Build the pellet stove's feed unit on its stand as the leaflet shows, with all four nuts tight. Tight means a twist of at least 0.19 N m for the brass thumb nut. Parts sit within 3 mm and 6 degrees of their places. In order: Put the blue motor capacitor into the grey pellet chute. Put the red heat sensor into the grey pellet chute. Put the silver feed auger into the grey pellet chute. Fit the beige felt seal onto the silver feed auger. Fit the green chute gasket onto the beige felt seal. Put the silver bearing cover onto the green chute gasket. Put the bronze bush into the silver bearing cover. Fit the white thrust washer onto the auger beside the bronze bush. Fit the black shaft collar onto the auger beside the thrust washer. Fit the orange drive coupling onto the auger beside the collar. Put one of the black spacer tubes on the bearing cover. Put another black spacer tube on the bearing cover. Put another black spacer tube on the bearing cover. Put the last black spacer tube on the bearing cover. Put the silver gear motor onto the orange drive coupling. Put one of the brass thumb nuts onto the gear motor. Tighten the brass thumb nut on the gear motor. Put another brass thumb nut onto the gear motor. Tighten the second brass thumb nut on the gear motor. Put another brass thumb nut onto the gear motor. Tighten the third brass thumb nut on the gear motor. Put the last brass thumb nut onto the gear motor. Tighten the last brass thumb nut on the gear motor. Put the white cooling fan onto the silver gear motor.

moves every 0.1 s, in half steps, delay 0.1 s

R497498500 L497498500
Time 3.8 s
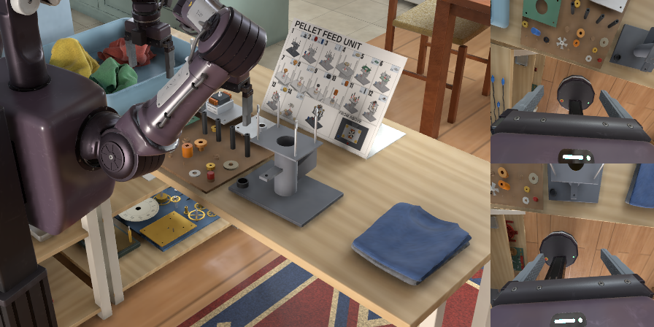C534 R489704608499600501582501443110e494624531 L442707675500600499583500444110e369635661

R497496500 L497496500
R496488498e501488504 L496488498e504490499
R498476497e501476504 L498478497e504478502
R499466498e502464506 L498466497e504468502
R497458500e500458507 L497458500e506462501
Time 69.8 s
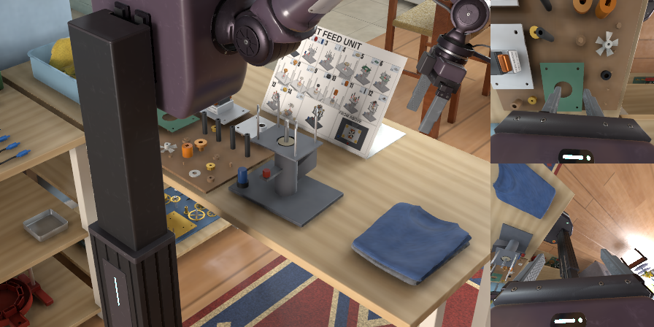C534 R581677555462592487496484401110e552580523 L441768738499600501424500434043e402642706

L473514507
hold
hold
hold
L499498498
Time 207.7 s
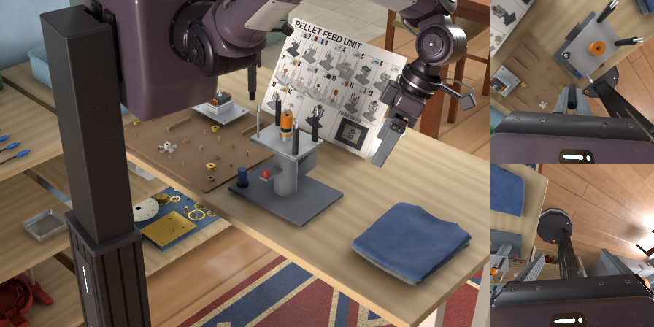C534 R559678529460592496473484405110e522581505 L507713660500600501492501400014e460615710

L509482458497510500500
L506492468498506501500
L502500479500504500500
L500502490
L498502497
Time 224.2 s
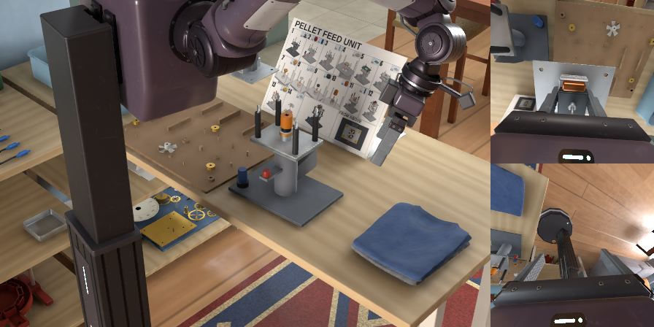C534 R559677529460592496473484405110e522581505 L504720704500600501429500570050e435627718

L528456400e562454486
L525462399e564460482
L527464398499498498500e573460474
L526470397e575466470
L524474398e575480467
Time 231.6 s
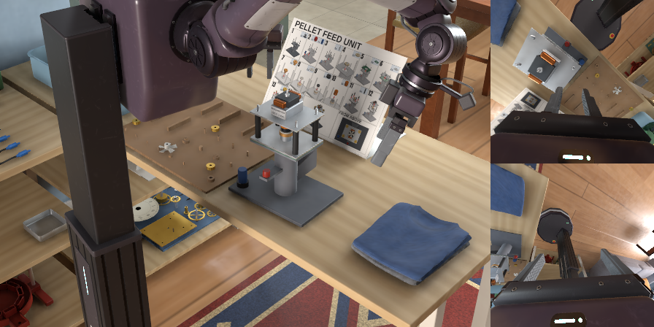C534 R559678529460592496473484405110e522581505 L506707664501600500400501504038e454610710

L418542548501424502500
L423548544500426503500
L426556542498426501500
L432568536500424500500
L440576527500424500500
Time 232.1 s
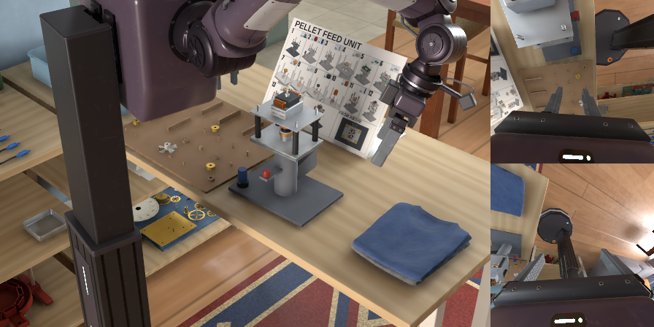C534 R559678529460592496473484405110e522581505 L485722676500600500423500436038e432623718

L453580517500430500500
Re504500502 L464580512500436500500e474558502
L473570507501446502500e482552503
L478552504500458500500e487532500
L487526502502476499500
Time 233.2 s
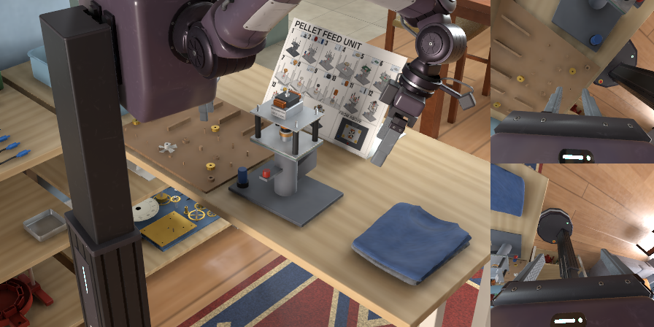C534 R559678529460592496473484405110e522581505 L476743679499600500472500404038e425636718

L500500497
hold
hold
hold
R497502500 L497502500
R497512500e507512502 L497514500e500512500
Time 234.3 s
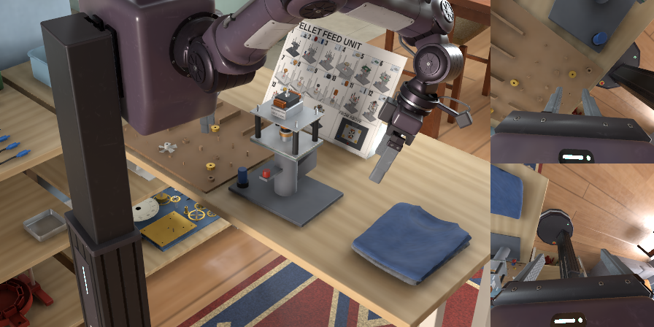C534 R559689529460592496473484405110e523591505 L476754679499600500472500404038e426646718

R496540498e504542502 L499540498e503540500
R497538500e504540502 L497540500e502540499
R497536500e505538504 L497536500e500538500
R497534500e504538505 L497534500e500536500
R497536500e502540503 L499536498e500538500
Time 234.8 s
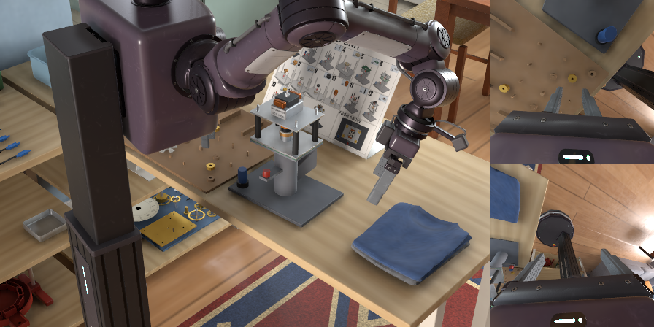C534 R558700529460592496473484405110e523602505 L476765679500600500472500404038e426657718

R497538500e502540503 L498540501e503540500
R497534500e501538504 L497536500e500538500
R497522500e500530507 L499522498e497532500
R497508500e502514506
L498502501
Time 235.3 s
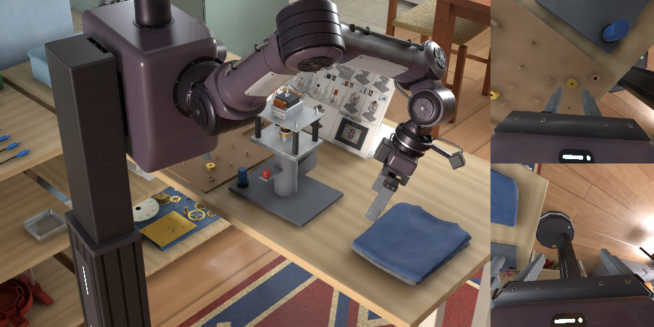C534 R559708529460592496473484405110e522610505 L476773679499600500472500404038e425666718

hold
hold
hold
L502516499
L504534499
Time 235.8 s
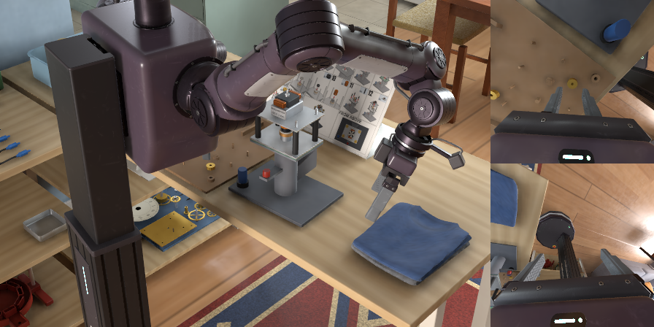C534 R558707529460592496473484405110e523610505 L476774679500600500472500404038e426666718

L503540500
L500538500
L499530498e504522499
L499520498e500522497
L497510500e499512498
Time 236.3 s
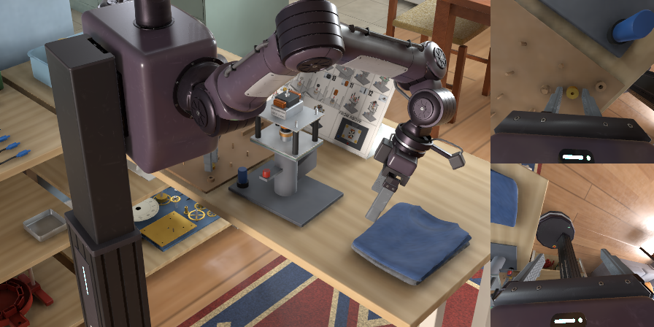C534 R558708529460592496473484405110e522610505 L477783679499600500472500404038e429672718

hold
hold
L500500500500500500472
hold
hold
L497498500
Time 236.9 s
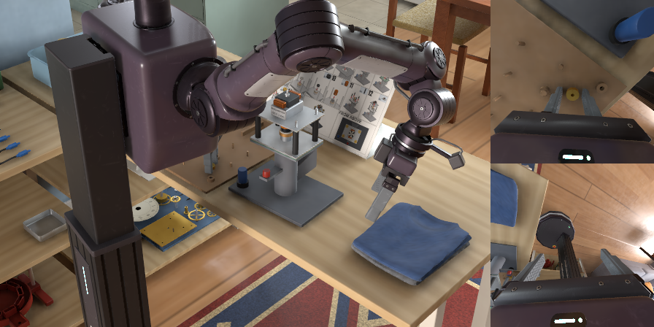C534 R558708529460592496473484405110e522610505 L477784679499600500472500404038e429672718

hold
hold
hold
hold
R497496500 L497496500
R497486500e505486504 L497486500e500484500
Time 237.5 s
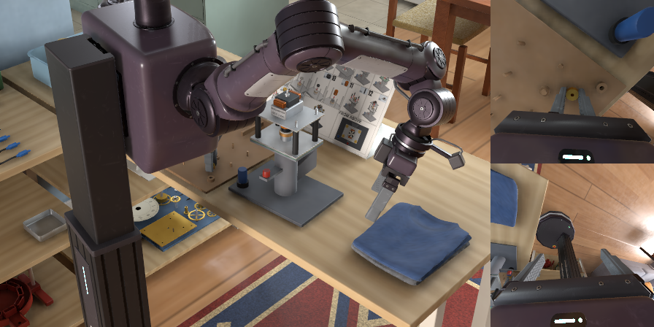C534 R558707529460592496473484405110e522610505 L477783679499600500472500404023e429672718

R497470500e505472504 L498472501e503468500
R497458500e504462502 L500458500e503460500
R497448500e501456504 L499448498e498456501
R499448498e502454506 L497450500e498454501
R497454500e504456505 L497454500e500456500
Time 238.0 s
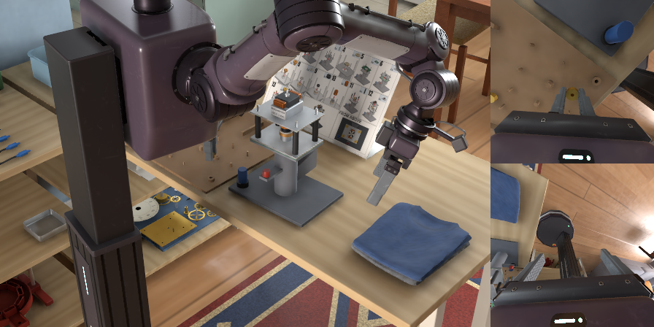C534 R558696529460592496473484405110e522600506 L477772679499600500472500404023e428661718

R497458500e505458504 L497458500e503458500
R497458500e505458504 L498458501e503458500
R497458500e504460502 L500458500e502458499
R497458500e504460502 L499458498e503458500
R497460500e505460504 L497460500e503458500
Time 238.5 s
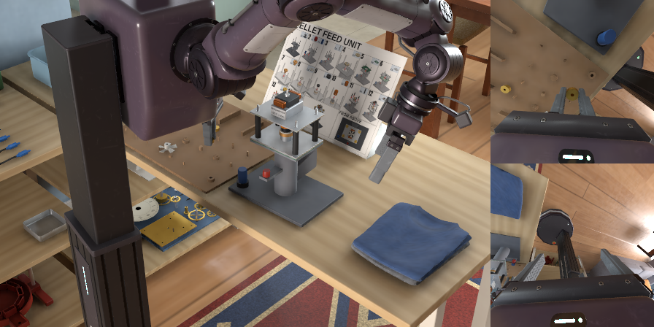C534 R558684529460592496473484405110e522588506 L477760679499600500472500404023e428650718

R497460500e505460504 L498460501e502460499
R497466500e507464500 L497468500e504462499
R497480500e509476498 L497480500e507472500
hold
hold
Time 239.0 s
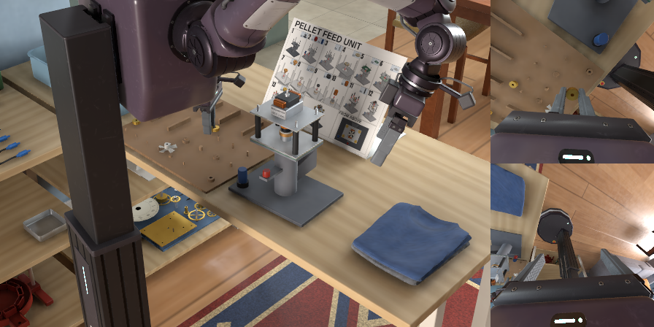C534 R558678529460592496473484405110e523580505 L477754679499600500472500404023e429642718

hold
hold
hold
L516486501499496498500
L535470504499492498500
L550448508500488500500
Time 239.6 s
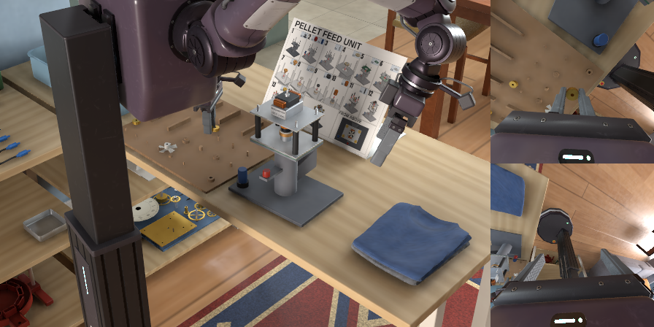C534 R558678529460592496473484405110e522581505 L479752679500600500474500403023e430641718

L556430508501486502500
L561418505501484502500
L564416502500482500500e543466498
R496498498 L568418497500482500500e552464496
L570420491500482500500e563456488
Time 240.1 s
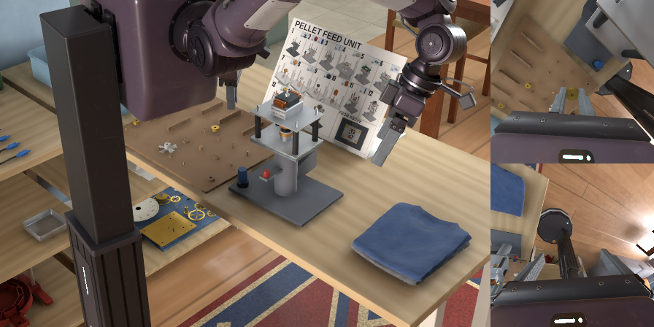C534 R559678529460592496473484405110e523580505 L496732681500600500489500401023e441633718

L573426481500482500500e573440481
L578430477500482500500e580426471
L582438469500484500500e581432462
L583444461500484500500e581442455
L583456454500482500500e581456448
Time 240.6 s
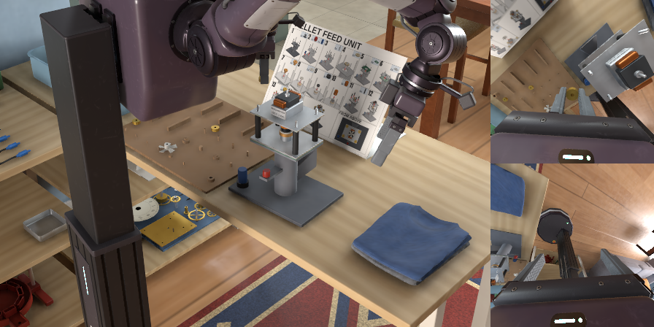C534 R559678529460592496473484405110e522580505 L518713674499600500505500400023e462616709

L584468448499482498500e580474443
L576486441499484498500
L567502436499484498500
L551518438499486498500
L536528441499488498500
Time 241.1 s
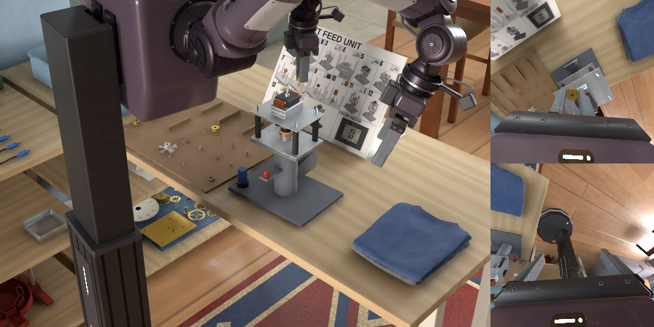C534 R559678529460592496473484405110e522580505 L539709658499600499521500402023e482615695

L520532453502490499500
L508530464502492499500
L502524476499494498500
L499518486499496498500
hold
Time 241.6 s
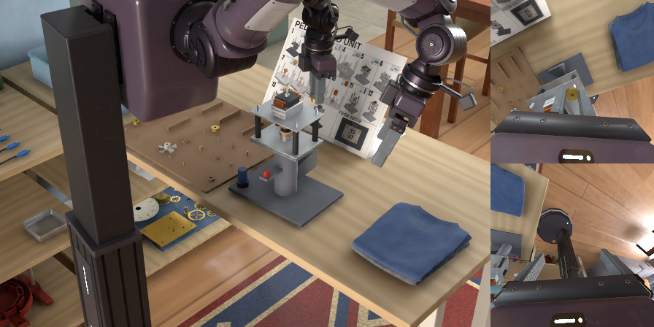C534 R559678529460592496473484405110e522580505 L544717648500600500529500404023e488621689

L496502498
hold
hold
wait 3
L495498504
hold
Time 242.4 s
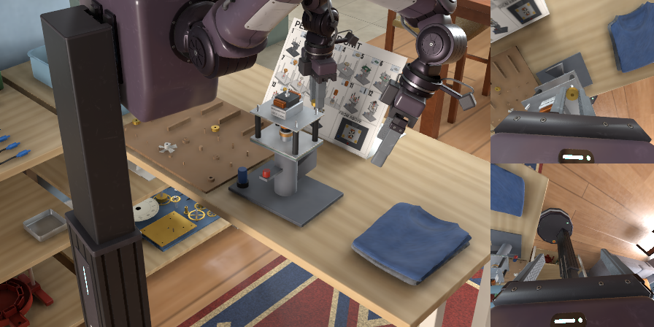C534 R559678529460592496473484405110e522580505 L544718647500600500529500404023e488621689

L496498501
hold
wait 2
L498500501
L498502501
L498506501
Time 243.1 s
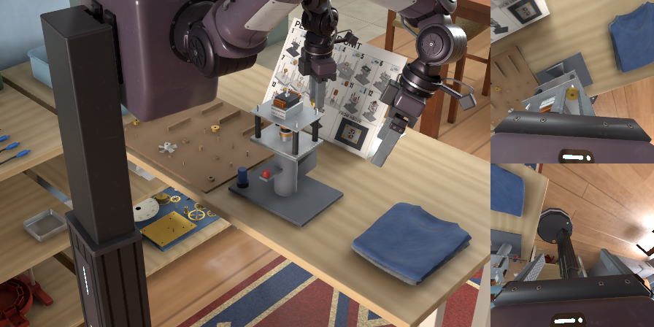C534 R559678529460592496473484405110e522580505 L544718647500600500530500404023e488622689

L497508500e507498490
L496508501e507498490
L497508502e507508492
L497508502
L497508502
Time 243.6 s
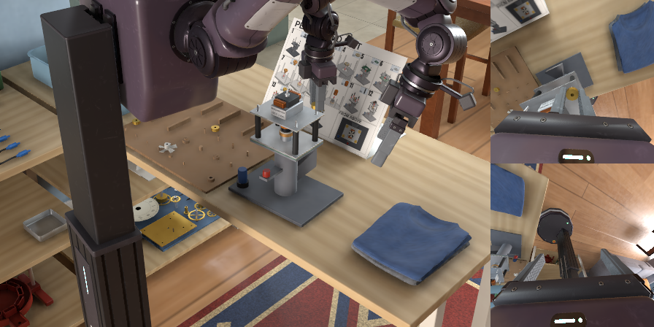C534 R559678529460592496473484405110e522580505 L544720647499600500529500404023e489622688

L496508501
L496510501
L496510501
L496506501
hold
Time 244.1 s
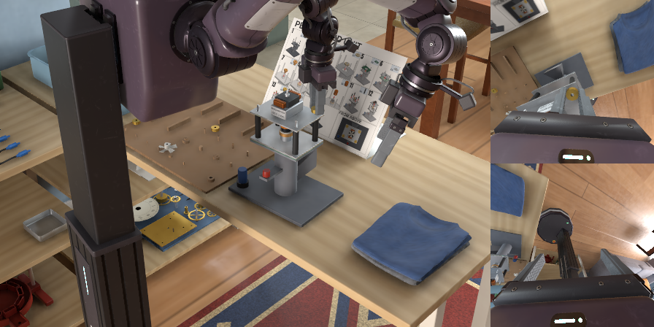C534 R559678529460592496473484405110e522580505 L544723647500600499529500404023e489624688

L497500502
hold
hold
L497500502501528502500
L497500502500560500500
L497500502502584499500e509474481
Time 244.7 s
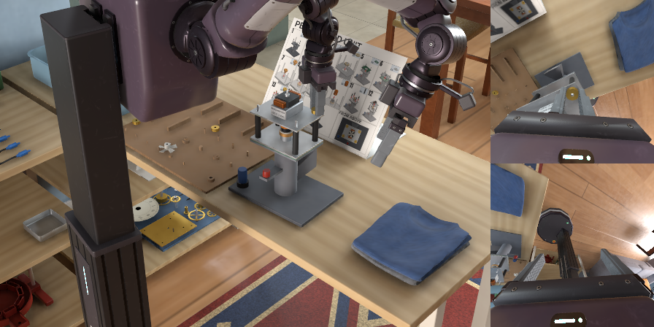C534 R559678529460592496473484405110e522580505 L544723647499600499515500401023e490623687

L497500502502600499500
L497500502500608500500
L497502502500608500500e508470477
L497502502502608499500
L496502505502610499500
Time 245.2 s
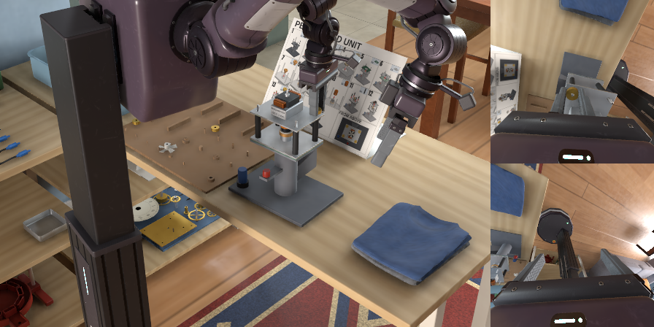C534 R558678529460592496473484405110e522580505 L545723647499600500428499431023e491614682

L496502505502610499500e507472472
L496500505502608499500e506484481
L498500507502608499500e502496493
L499500506500608500500e504502495
L499500506502610499500e504502495
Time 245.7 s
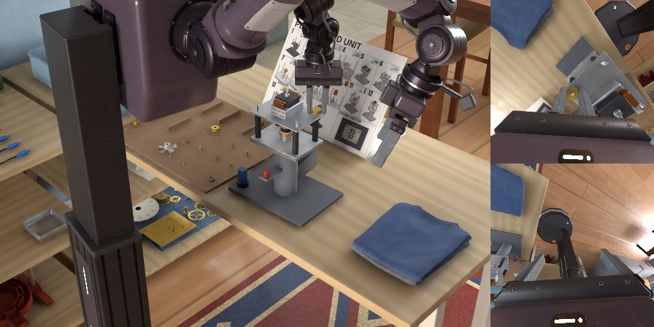C534 R559678529460592496473484405110e522580505 L544723646500600500404500526023e491610679

L500500507500610497500e502502499
L500500507500608497500e502504499
L500500507500608497500e504502495
L502500506500608497500e502502499
L502500506500608497500e503502498
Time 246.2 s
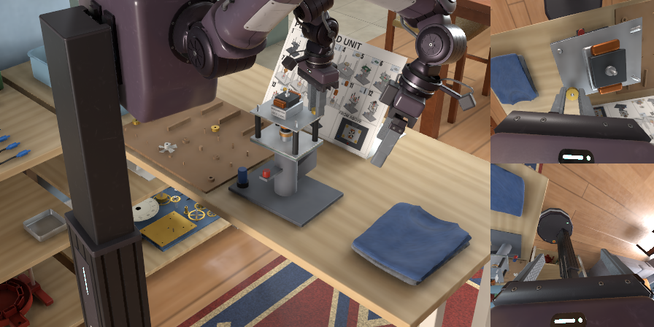C534 R558678529460592496473484405110e522580505 L544723646500600500474500596023e491610679

L502500506500608497500e504500495
L501500504499608498500e504502495
L502500503500608500500e502506499
L502500503500608497500e503506498
L502500503499608498500e502502499
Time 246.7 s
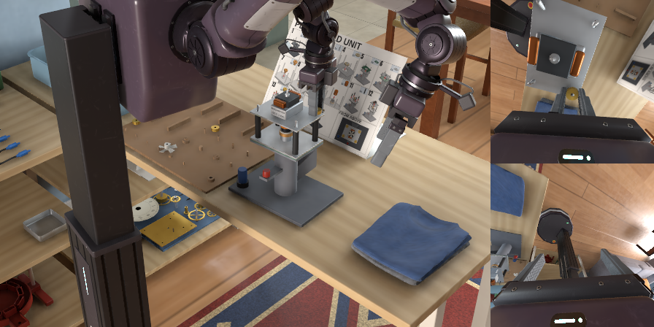C534 R559678529460592496473484405110e522580505 L544723647500600500569501573023e491609679

L501500502499608498500e502502499
L501500502500610497500e504502495
L501500502500608497514e504496489
L500500500499592498509
L498500501499572498500
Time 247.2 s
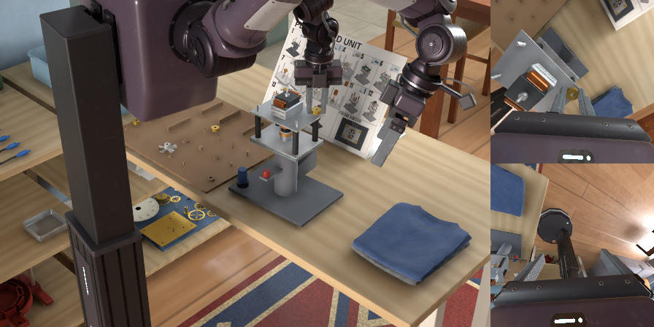C534 R559678529460592496473484405110e522580505 L544724647499600499598501481023e492608678

L498500501502542499500
L498498501502514499500
hold
hold
hold
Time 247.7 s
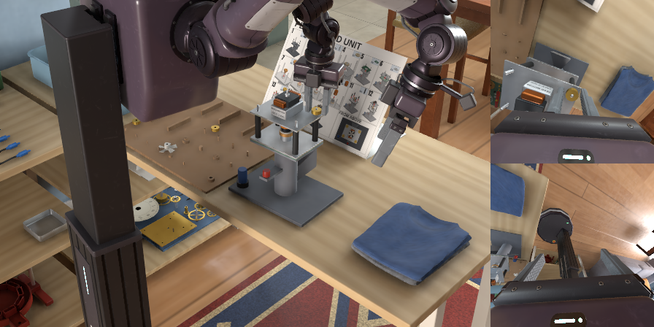C534 R559678529460592496473484405110e522580505 L544724647499600500590500456032e492606676

L497500500
hold
hold
hold
L497498500500472500500
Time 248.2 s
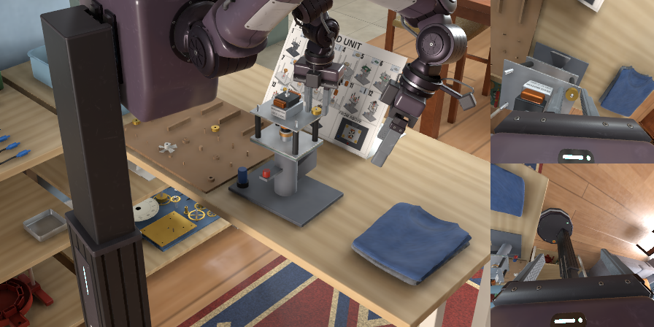C534 R559678529460592496473484405110e522580505 L544724647499600500590500456032e492606676

L497498500500442500500
L497498502500420500500
L497498502500406500500
L497500500499400498500
L497500500499398498500
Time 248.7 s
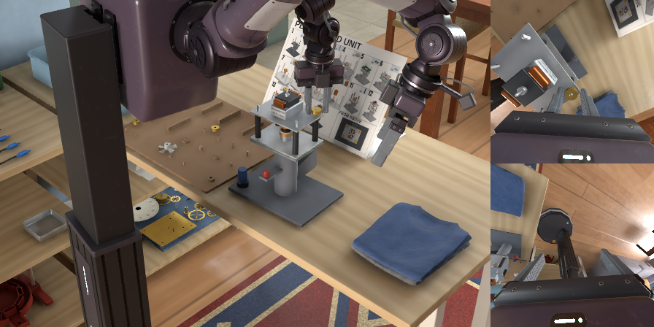C534 R559678529460592496473484405110e522580505 L544724647500600499595500531032e491613682

L496498501500398500500
L496498501501400502500
L496500501500400500500
L497500500500398500500
L498498501500398500500
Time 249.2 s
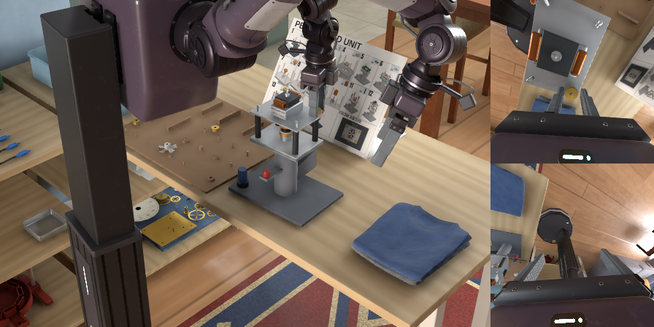C534 R559678529460592496473484405110e522580505 L544724647500600499529501596032e490622687

L497498502502398499500
L496500501500398500500e499524506
L497500500500398500500e503512498
L497498500500398500500e504502495
L496498498500398500500e504500495
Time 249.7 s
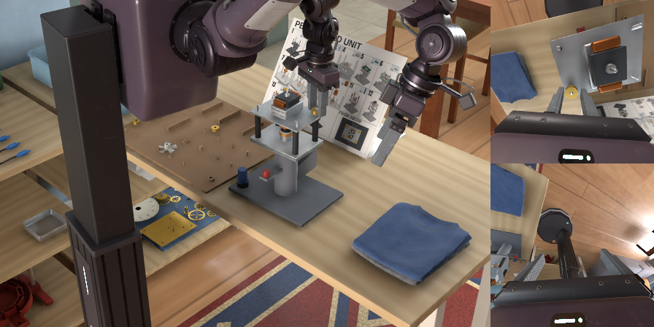C534 R559678529460592496473484405110e522580505 L545724647500600500437500578032e489626688

L496498501500398500500e504502495
L498498501500398500500e504498495
L497500502500398500500
L497498500500400500500e504500495
L496500501500398500500
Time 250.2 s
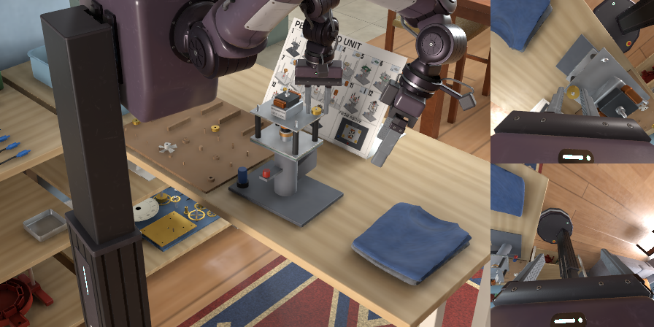C534 R559678529460592496473484405110e522580505 L545724647500600500400500492032e489626688

L496498501500398500500e504498495
L496500501500398500500
L497498500500398500500e504496495
L496500501500398500500e504496495
L498498501500398500500e504496495
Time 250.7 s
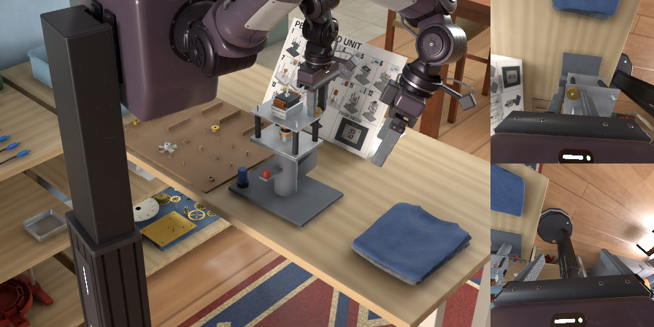C534 R559678529460592496473484405110e522580505 L545724647500600501450500413032e489626688

L497500500500398500500
L496498501500402500500e504504495
L497498502500414500500e504500495
L498498501500436500478
L496500501500488500500
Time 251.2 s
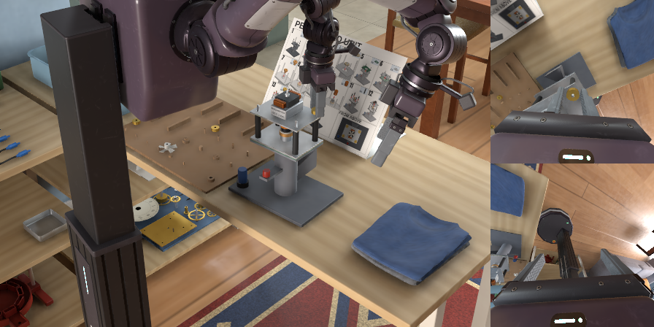C534 R559678529460592496473484405110e522580505 L545724647499600500530500405032e489628688

L496498501499542498500
L497498500499578498500e504474489
L497498502500594500500
L495498504500602500500
L496498505502602499500
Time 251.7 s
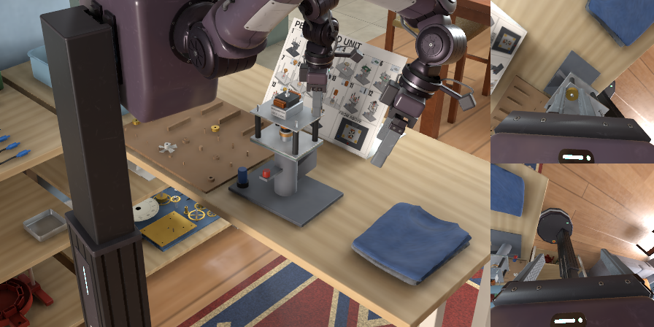C534 R559678529460592496473485405110e522581505 L545724647499600500463499407023e490622687

L496498505502602499500e507466480
L496498505502604499500
L498498507502604499500
L498498507502602499500
L498498507502602499500e507468472
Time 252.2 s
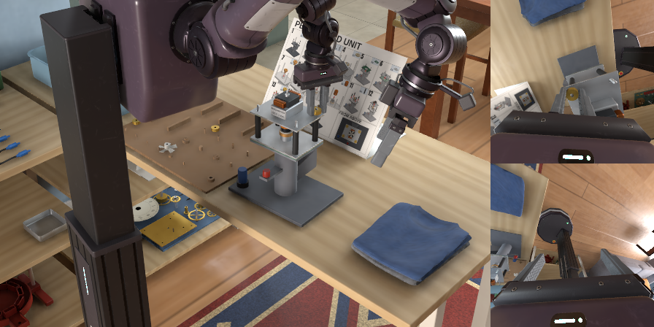C534 R559678529460592496473484405110e522580505 L545724646500600500402500478023e491614683

L499498506502604499500
L500498507502602499500e506484481
L500498507502602499500e504500495
L500498507500602497500
L502498506500602497500e502498496
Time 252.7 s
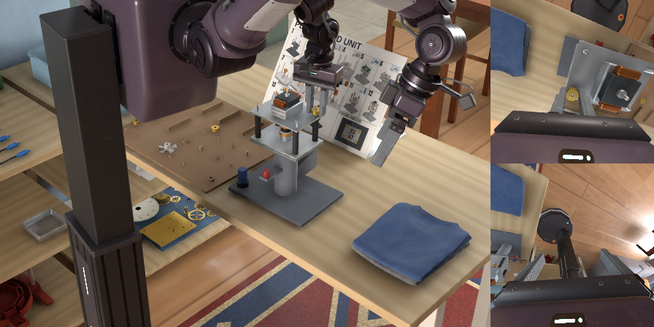C534 R559678529460592496473484405110e522580505 L544724646499600499427500568023e491610679

L502498506500604497500e501506502
L502498506500604497500e502500496
L502498506500602497500e502500496
L504498505500602497500e502504499
L502498503500602497500e502502499
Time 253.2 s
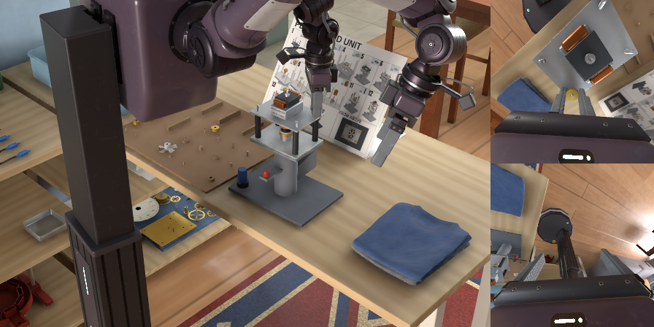C534 R559678529460592496473484405110e522580505 L544724647499600500515500599023e492610679

L502498503500602497500e502502499
L502498503499602498500e502502499
L501498502499604498500e500500500
L501498502499604498500e502502499
L501498502499602498500e500500500
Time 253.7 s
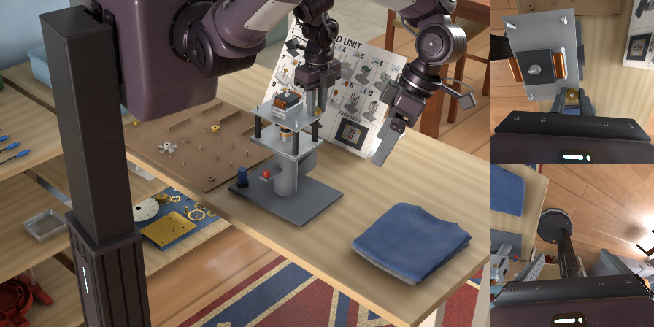C534 R559678529460592496473484405110e522580505 L544724647500600500590501543023e492610679

L500498500499602498500e502500496
L498498501499600498515e502502499
L498498501499588498509
L498498501500568500500
L498498501502538499500
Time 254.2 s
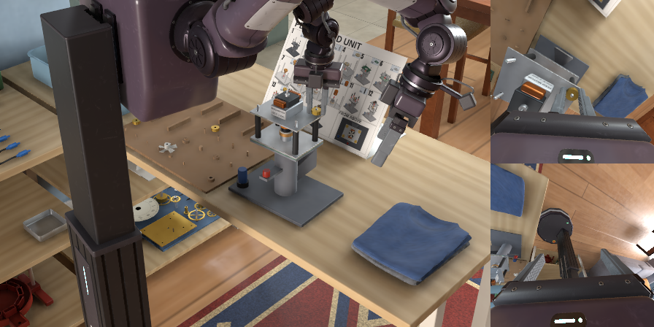C534 R559678529460592496473484405110e522580505 L544724647499600499592500462036e492608677

L497498500500514500500
hold
hold
hold
hold
L496498501499472498500
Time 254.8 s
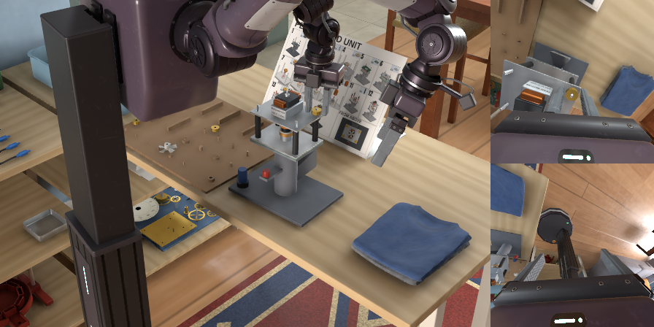C534 R559678529460592496473484405110e522580505 L544724647499600499590501456032e492607677

L496498501499442498500
L497500502500420500500
L498498501500406500500
L497498500500398500500
L497500500501398502500
